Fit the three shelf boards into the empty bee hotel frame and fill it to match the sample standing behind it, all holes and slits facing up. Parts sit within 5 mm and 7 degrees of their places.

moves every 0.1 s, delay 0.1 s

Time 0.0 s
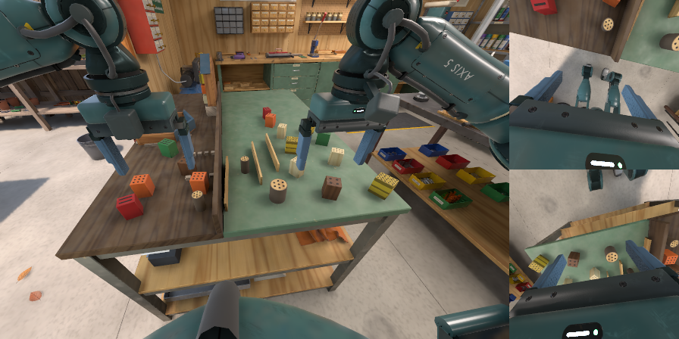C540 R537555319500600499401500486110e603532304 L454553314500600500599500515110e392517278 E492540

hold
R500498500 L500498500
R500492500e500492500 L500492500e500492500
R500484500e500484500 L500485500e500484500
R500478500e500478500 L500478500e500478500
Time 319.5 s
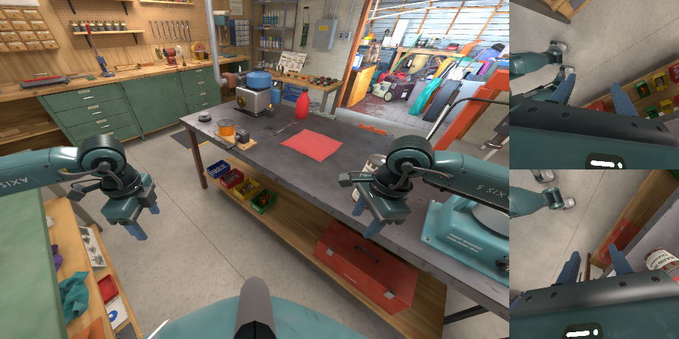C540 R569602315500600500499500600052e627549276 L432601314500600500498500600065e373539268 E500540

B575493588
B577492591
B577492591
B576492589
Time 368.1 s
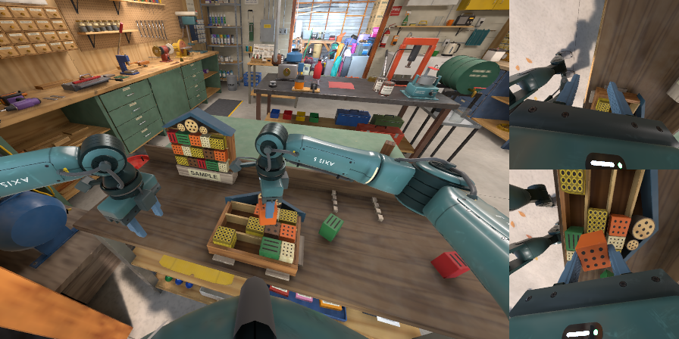C540 R504604330500600495499505600047e574558307 L432601314500600500525500597052e374540267 E500540

R452502512500515500500
R455503511500515500500
R464505509500513500500
R474510507500510501500
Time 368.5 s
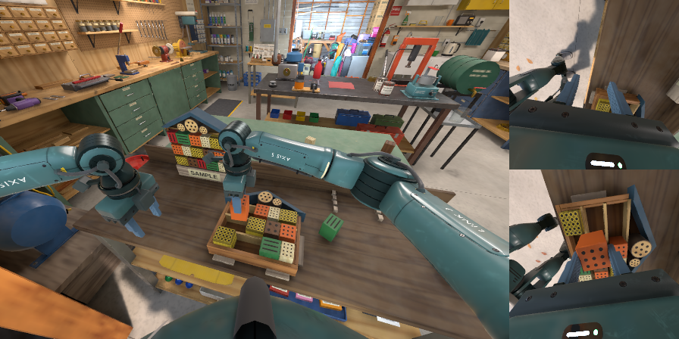C540 R486606335499600494520506598047e556557309 L432601314500600500525500597052e374540267 E500540

R483518505
R490524503 L500500500
R496525501500500500500
R499521501
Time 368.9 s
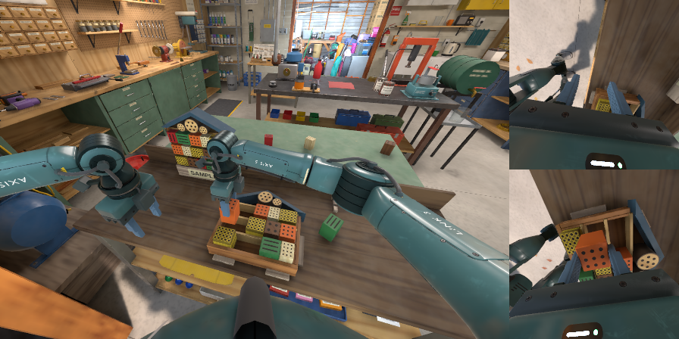C540 R481615336498600494525506597047e550561308 L432601314500600500525500597052e374540267 E500540

R500512500
hold
hold
hold
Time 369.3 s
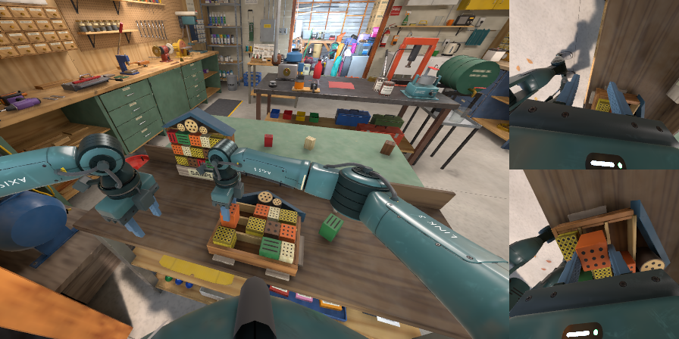C540 R481618336498600494524506597047e550562307 L432601314500600500525500597052e374540267 E500540

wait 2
R500501501
R499503502499501500500
R498504502
R497504502499502500500
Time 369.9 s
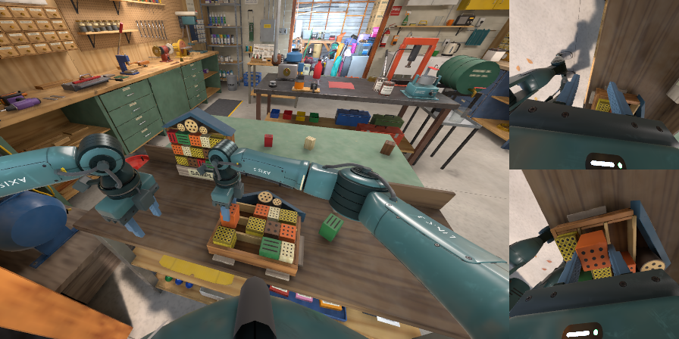C540 R480619337498600494525507596047e549563307 L432601314500600500525500597052e374540267 E500540

R498505501
R499505500
R500504501
R500502502
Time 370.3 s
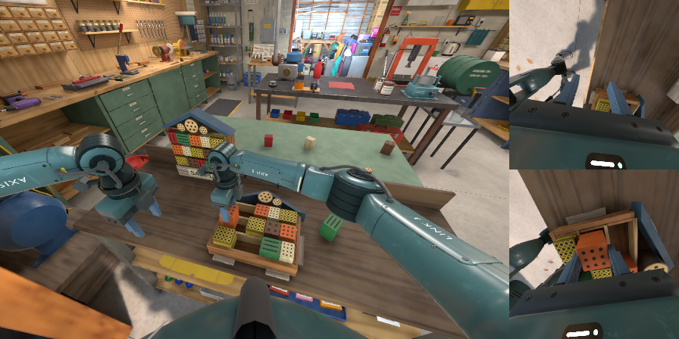C540 R480622337498600493527507596047e547563307 L432601314500600500525500597052e374540267 E500540

R500503502
R500504501
R500505500501500500500
R499505499
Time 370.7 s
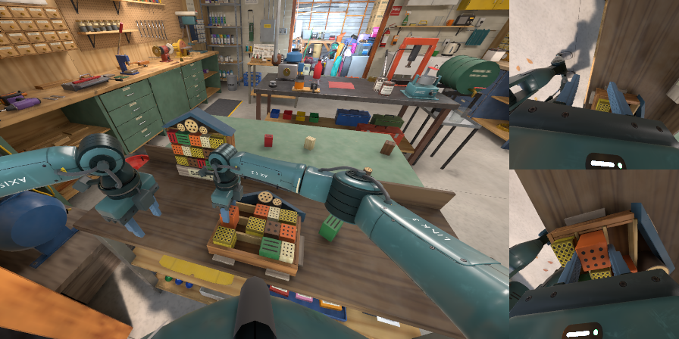C540 R480623337498600494527507596047e547564306 L432601314500600500525500597052e374540267 E500540

R499505499501500499500
R499505500
R499505500501500500500
R499505500
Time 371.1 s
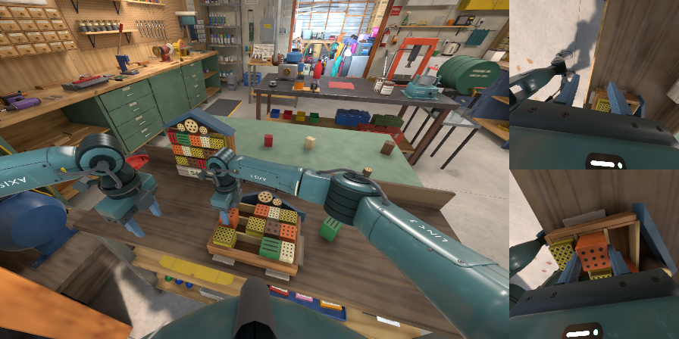C540 R479626337499600495527505596047e546565306 L432601314500600500525500597052e374540267 E500540

R500505500
R500506500
R500506499501500500500
R499505499502500499500
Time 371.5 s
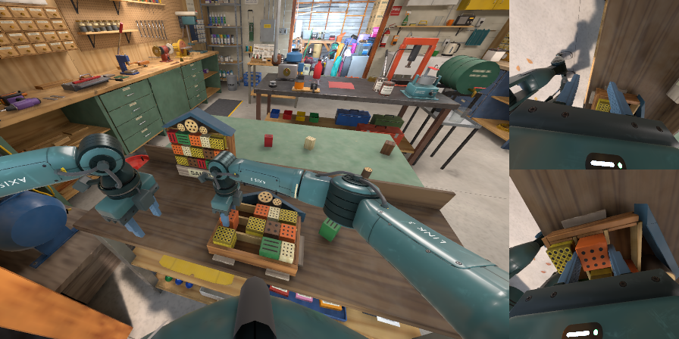C540 R479629337499600495527505596047e546566306 L432601314500600500525500597052e374540267 E500540

R499504499502500499500
R499505499502500500500
R500505499502500500500
R500505500
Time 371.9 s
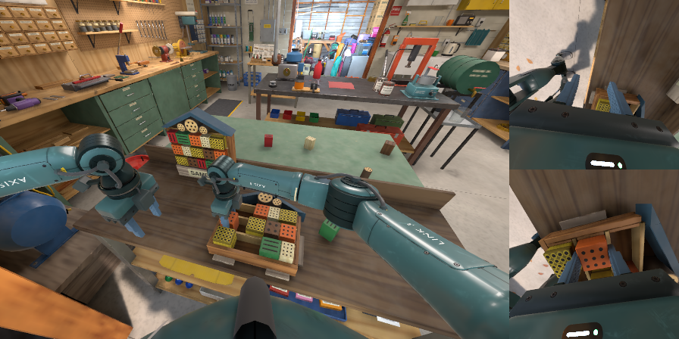C540 R479631337500600498526502596047e546567305 L432601314500600500525500597052e374540267 E500540

R500505500501500500500
R500503500501500500500
hold
hold
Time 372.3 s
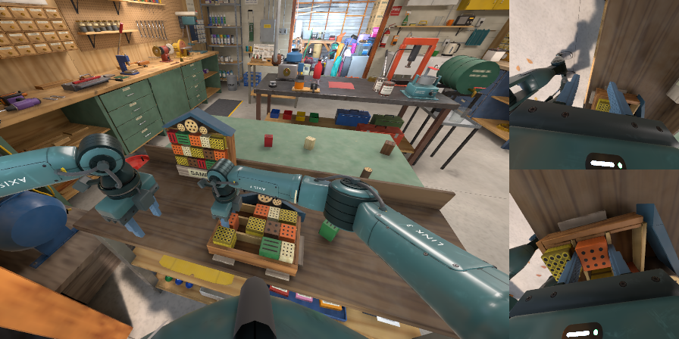C540 R479632337500600500526500596047e546568305 L432601314500600500525500597052e374540267 E500540

R500500500
hold
hold
hold
R500499500
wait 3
R500500500500500500514
R500501500500500500505
hold
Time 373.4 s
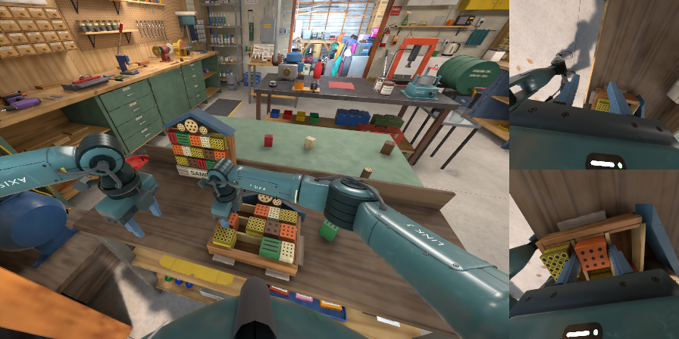C540 R479632337500600500527500596059e547567305 L432601314500600500525500597052e374540267 E500540

R499502497
hold
R500496500
R500488500
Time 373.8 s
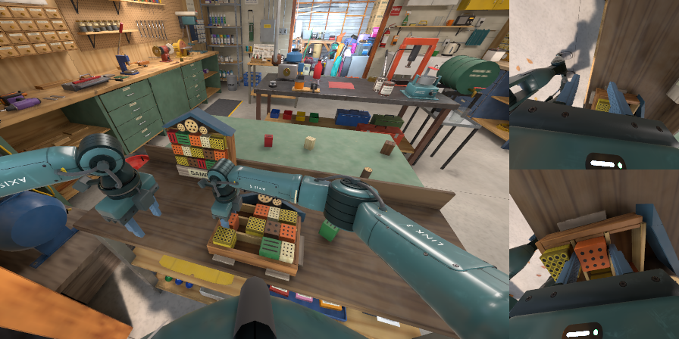C540 R479632337500600499526500596052e547567305 L432601314500600500525500597052e374540267 E500540

R500477500
R501469500
R510468498
R522470494
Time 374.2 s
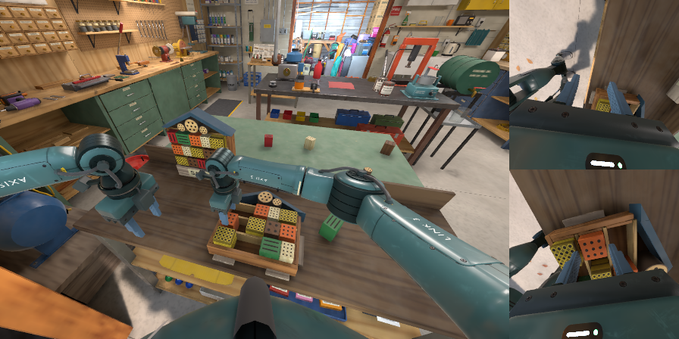C540 R481620337500600500526500596052e550562307 L432601314500600500525500597052e374540267 E500540

R536477491
R546485489
R553490487
R554491486
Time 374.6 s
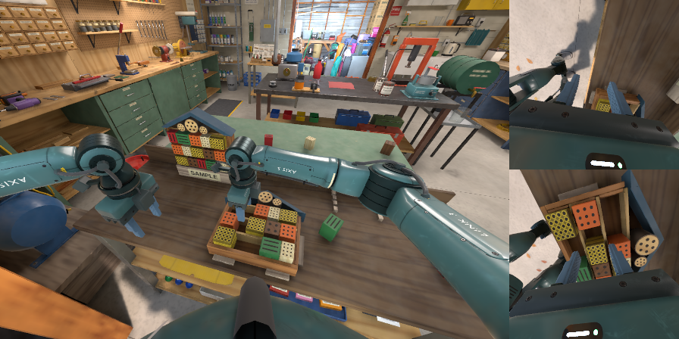C540 R498613332500600500526500596052e569560308 L432601314500600500525500597052e374540267 E500540

R553492486
R552492487
R553492487
R554492486
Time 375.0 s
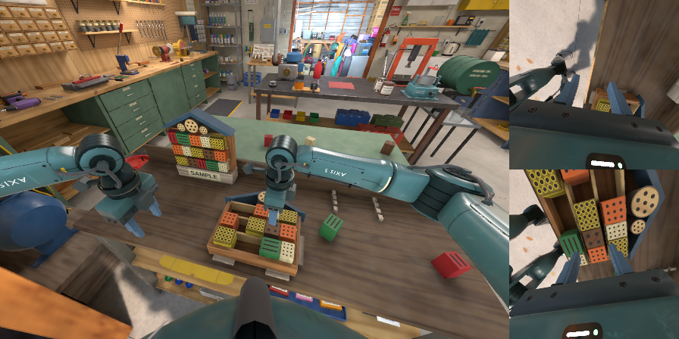C540 R520609327500600500527500596052e591559301 L432601314500600500525500597052e374540267 E500540

R553492486
R553492486
R552492487
R553491487
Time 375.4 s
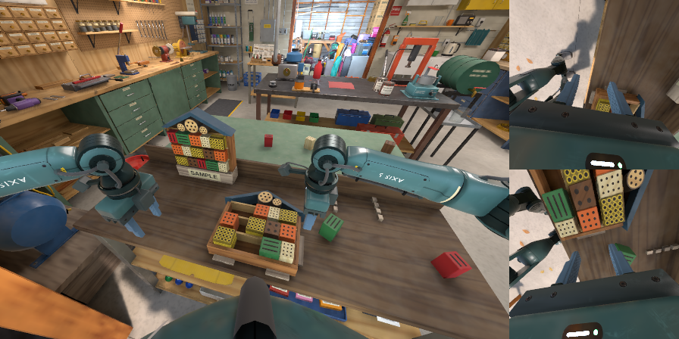C540 R542605321500600500526500596052e610556289 L432601314500600500525500597052e374540267 E500540

R554491487
R552491487
R545493488
R536494491
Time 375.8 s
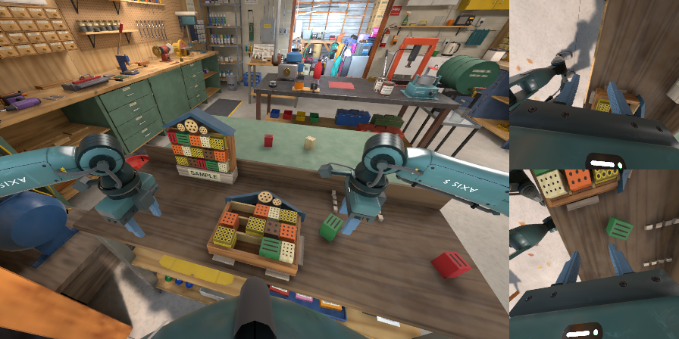C540 R564601316500600500526500596052e625551272 L432601314500600500525500597052e374540267 E500540

R522497494
hold
R501500500
hold
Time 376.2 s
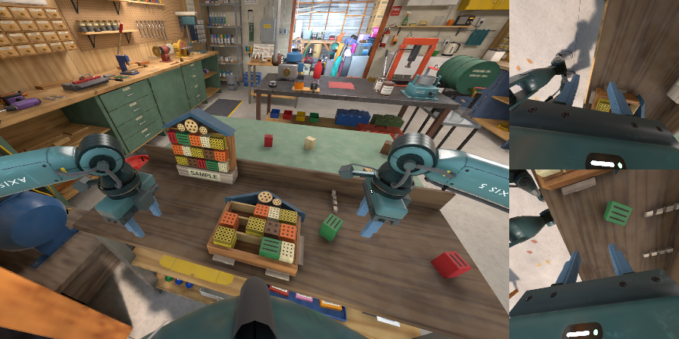C540 R570601315500600499526501596052e628549267 L432601314500600500525500597052e374540267 E500540

hold
B499499496
B497496488
B495492476
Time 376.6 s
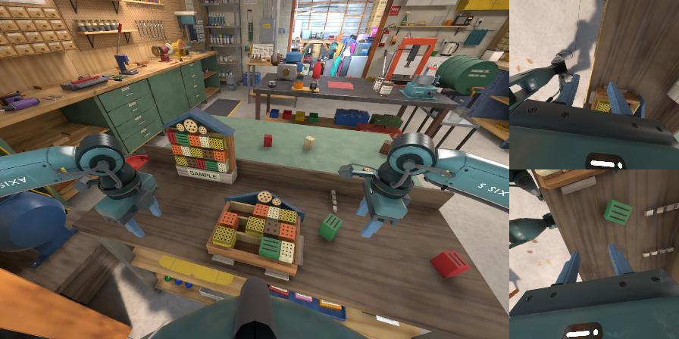C540 R570601315500600499526501596052e628549267 L432601314500600500525500597052e375540267 E500540

B492488463
B489484452
B487481444
B485479436
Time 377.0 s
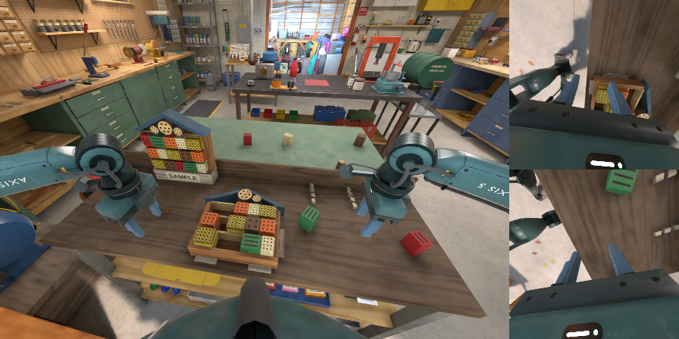C540 R570601315500600499527501596052e628549267 L432601314500600500525500597052e374540267 E500540

B483478429
B482476423
B481475420
B481474418
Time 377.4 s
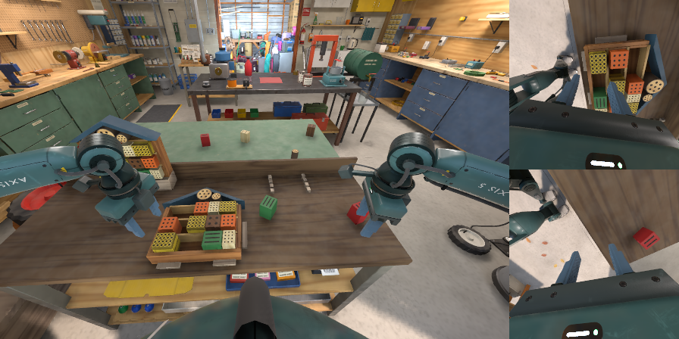C540 R570601315500600499527501596052e628549267 L432601314500600500525500597052e374540267 E500540

B480474418
B481476422
B482477426
B484478431
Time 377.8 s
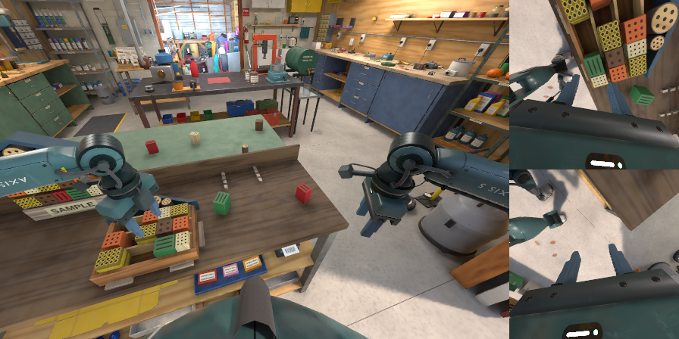C540 R569601315500600499527501596052e627549267 L432601314500600500525500597052e374540267 E500540

B486480438
B488483447
B490486457
B493490469
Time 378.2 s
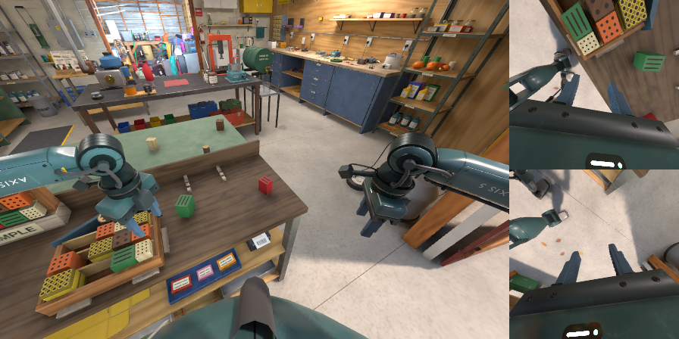C540 R569601315500600500526501596052e627549267 L432601314500600500525500597052e374540268 E500540

B496494480
B499497491
B503498494
B508496488
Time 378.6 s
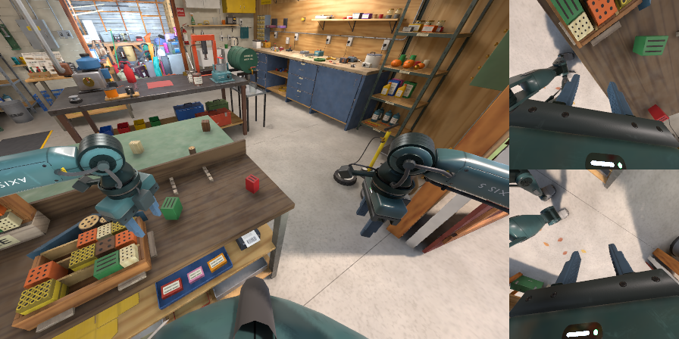C540 R570601315500600500526501596052e628549268 L432601314500600500525500597052e374540268 E500540

B513492477
B519488467
B524484458
B528482450
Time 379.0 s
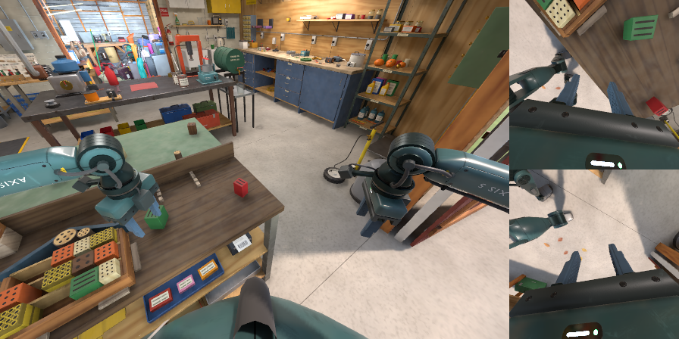C540 R570601315500600499527501596052e628549267 L432601314500600500525500597052e374540267 E500540

B533478442
B537476436
B540473430
B542472425
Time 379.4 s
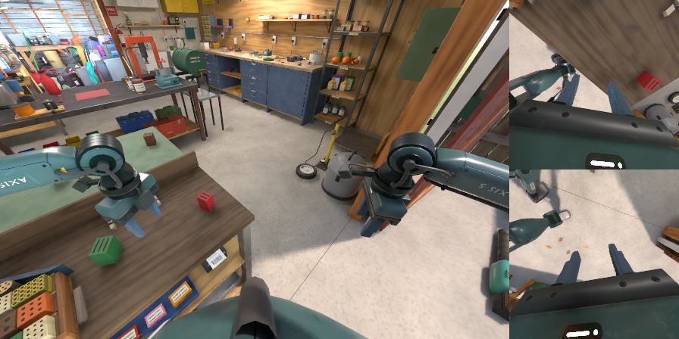C540 R570601315500600499527501596052e628549267 L432601314500600500525500597052e374540267 E500540

B544470420
B545469419
B546467416
B547467415
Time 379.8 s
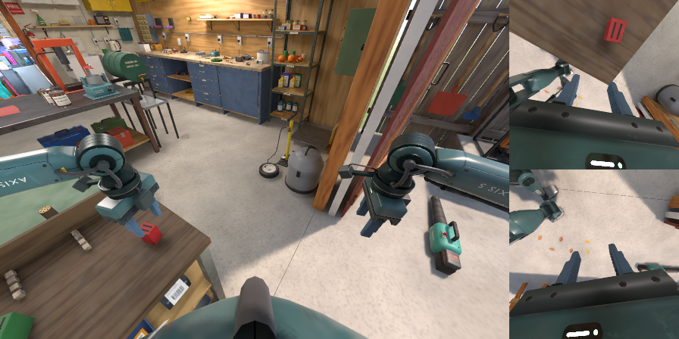C540 R570601315500600499527500596052e628549267 L432601314500600500525500597052e375540267 E500540

B546468417
B545469420
B545470421
B542472425
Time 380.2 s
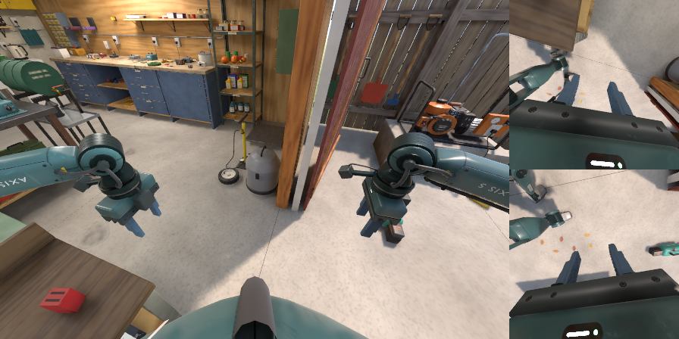C540 R569601315500600499527501596052e628549267 L432601314500600500525500597052e374540267 E500540

B539473430
B536476436
B532479444
B527483452
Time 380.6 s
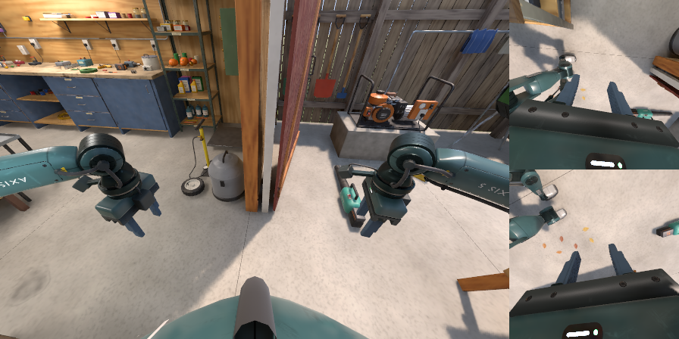C540 R569601315500600499527501596052e627549267 L432601314500600500525500597052e374540267 E500540

B523486460
B518489468
B513492478
B507495487
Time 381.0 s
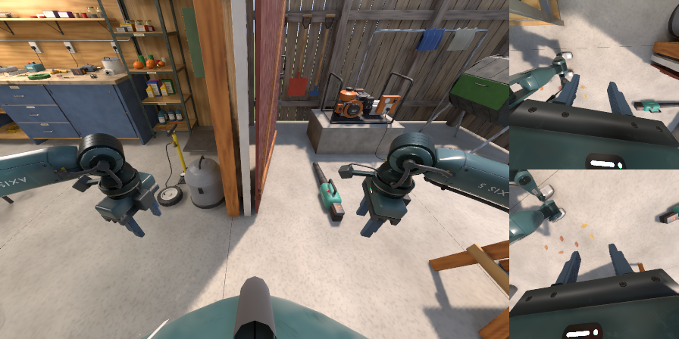C540 R569601315500600499526501596052e627549267 L432601314500600500525500597052e374540267 E500540

B503499497
B505501505
B510501513
B517501519
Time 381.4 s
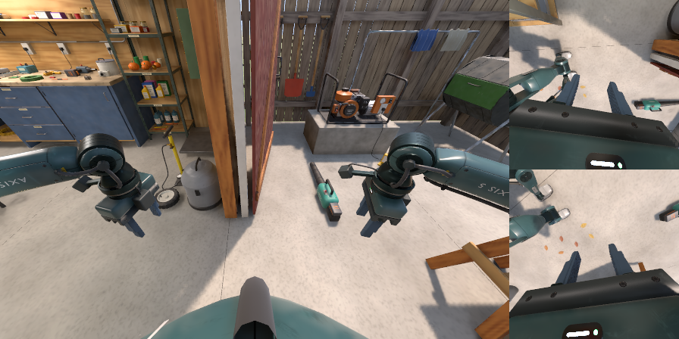C540 R570600315500600500527500596052e628549268 L432601314500600500525500597052e374540268 E500540

B523501526
B529502532
B535503539
B540504545
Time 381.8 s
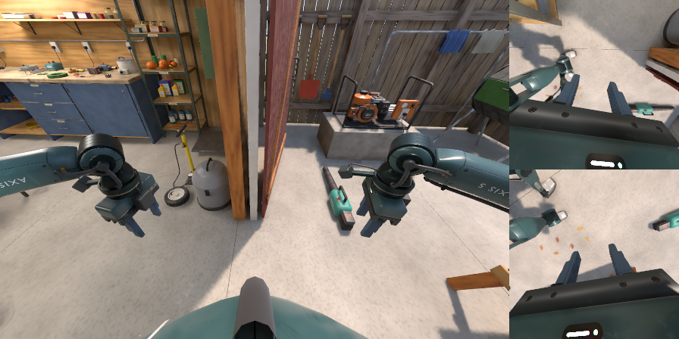C540 R569601315500600499527501596052e627549268 L432601314500600500525500597052e374540268 E500540

B545504552
B549505557
B554506562
B558507566
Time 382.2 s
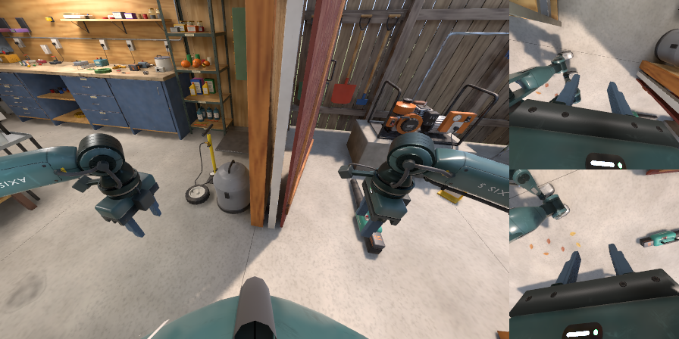C540 R569601315500600499527501596052e627549268 L432601314500600500525500597052e374540268 E500540

B562507571
B565508575
B568509579
B570509581
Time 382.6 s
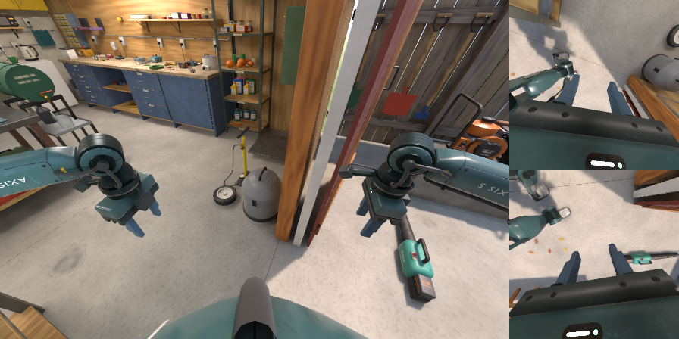C540 R569601315500600499527501596052e627549267 L432601314500600500525500597052e374540267 E500540

B573509584
B574510585
B575510586
B575510586
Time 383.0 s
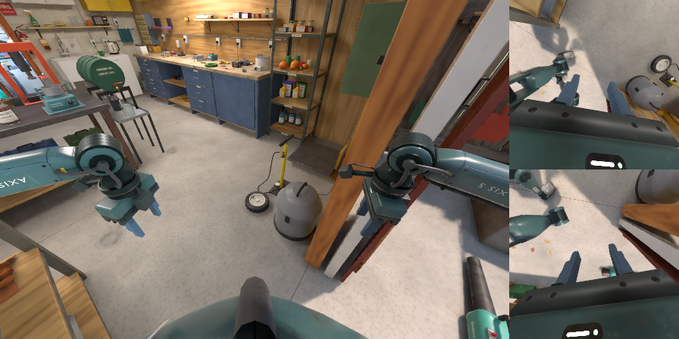C540 R569601315500600499527501596052e627549267 L432601314500600500525500597052e374540267 E500540

B576510588
B574510587
R499499499501500500500 B575510587
B573510584
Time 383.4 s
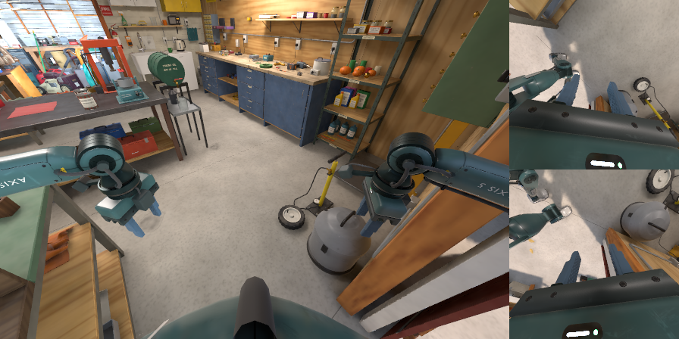C540 R569601315500600499526501596052e627549267 L432601314500600500525500597052e374540267 E500540

B572510583
R500500500 B570509580
B567508577
B563507573
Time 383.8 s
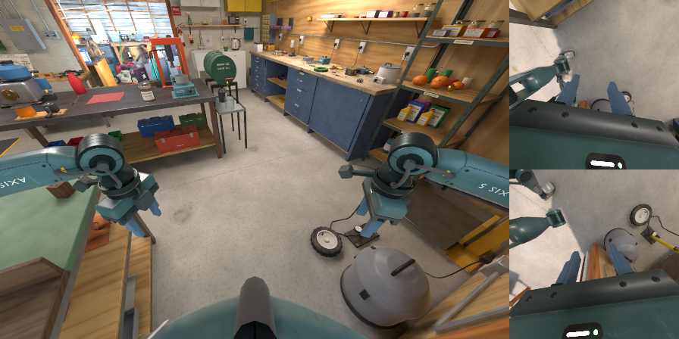C540 R569601315500600500527500596052e628549267 L432601314500600500525500597052e374540267 E500540

B560507570
B556506565
B553506561
B547505554
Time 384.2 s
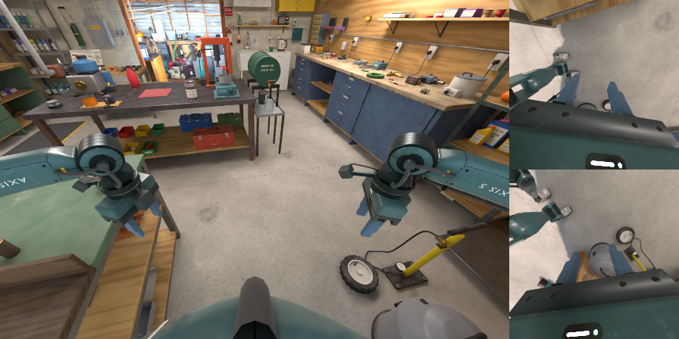C540 R569601315500600500527500596052e628549267 L432601314500600500525500597052e374540267 E500540

B542504548
B536503542
B531503536
B526502530
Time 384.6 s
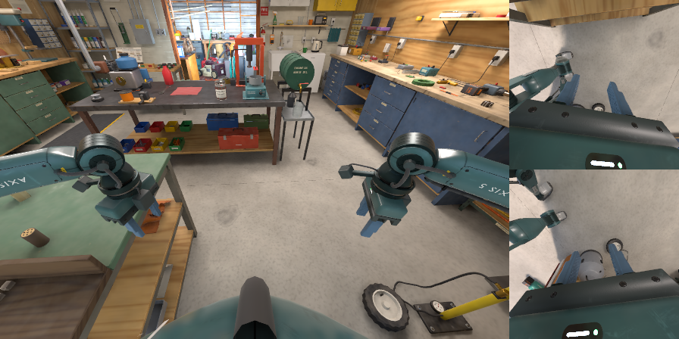C540 R569601315500600500527500596052e628549267 L432601314500600500525500597052e374540267 E500540

B521501524
B514501516
B508501509
hold
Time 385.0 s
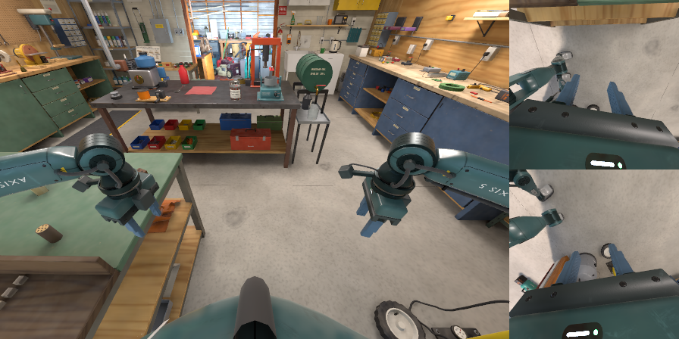C540 R569601315500600500527500596052e628549267 L432601314500600500525500597052e374540267 E500540

hold
hold
hold
hold
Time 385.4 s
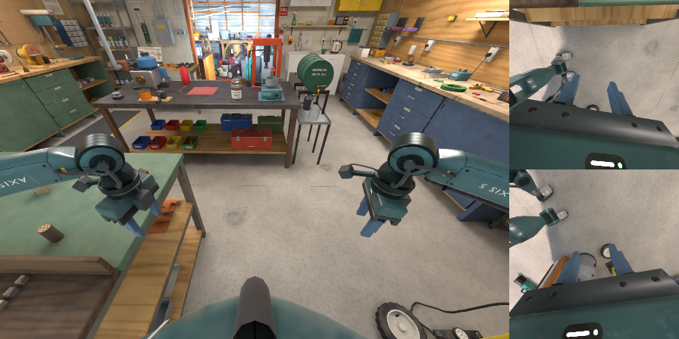C540 R569601315500600500526500596052e628549267 L432601314500600500525500597052e374540267 E500540

hold
B502500500
B507500500
B513501500
B520501500
